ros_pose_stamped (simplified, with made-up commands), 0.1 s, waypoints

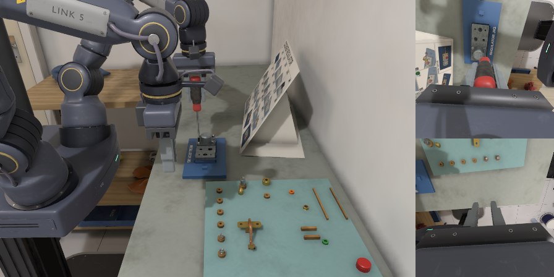R 406 -276 1047, 0 0 -100, 1 -100 0, 24. L 435 77 1036, 0 0 -100, -100 0 0, 29. Base. Camera 498 -761 1350, -4 88 -47, 100 2 -4
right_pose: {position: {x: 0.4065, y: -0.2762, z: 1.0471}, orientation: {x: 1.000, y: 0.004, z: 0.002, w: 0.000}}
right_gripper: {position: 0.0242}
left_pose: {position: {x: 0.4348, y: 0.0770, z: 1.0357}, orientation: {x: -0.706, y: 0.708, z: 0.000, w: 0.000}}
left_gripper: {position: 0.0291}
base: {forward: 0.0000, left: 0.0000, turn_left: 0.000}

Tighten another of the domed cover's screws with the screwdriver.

right_pose: {position: {x: 0.4064, y: -0.2769, z: 1.0473}, orientation: {x: 1.000, y: 0.002, z: -0.001, w: 0.000}}
left_pose: {position: {x: 0.4343, y: 0.0766, z: 1.0359}, orientation: {x: -0.874, y: 0.487, z: 0.001, w: 0.000}}
left_gripper: {position: 0.0014}
